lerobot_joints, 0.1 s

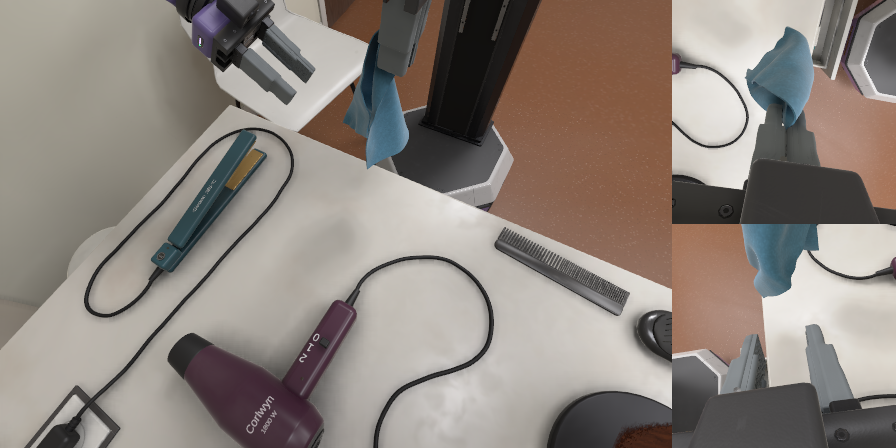R joints 78 46 102 84 -32 -73 -43, 572 -85 949, 0 80 -60, 100 1 0, 35. L joints 134 8 41 71 -3 -86 -31, 575 62 1033, 0 -13 -99, -100 0 0, 5. Torso joints 691. Camera 830 180 1241, -32 -32 -89, -52 84 -12
{"right_j1.pos": 78.0, "right_j2.pos": 45.5, "right_j3.pos": 101.7, "right_j4.pos": 84.3, "right_j5.pos": -32.4, "right_j6.pos": -73.5, "right_j7.pos": -43.2, "right_grip.pos": 37, "left_j1.pos": 133.7, "left_j2.pos": 8.2, "left_j3.pos": 41.0, "left_j4.pos": 70.5, "left_j5.pos": -2.8, "left_j6.pos": -86.2, "left_j7.pos": -31.1, "left_grip.pos": 6, "t1.pos": 691.4}

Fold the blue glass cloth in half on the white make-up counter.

{"right_j1.pos": 71.9, "right_j2.pos": 46.7, "right_j3.pos": 105.0, "right_j4.pos": 82.9, "right_j5.pos": -26.9, "right_j6.pos": -71.0, "right_j7.pos": -51.9, "right_grip.pos": 37, "left_j1.pos": 133.8, "left_j2.pos": 8.3, "left_j3.pos": 41.0, "left_j4.pos": 70.6, "left_j5.pos": -2.8, "left_j6.pos": -86.1, "left_j7.pos": -31.1, "left_grip.pos": 0, "t1.pos": 691.4}
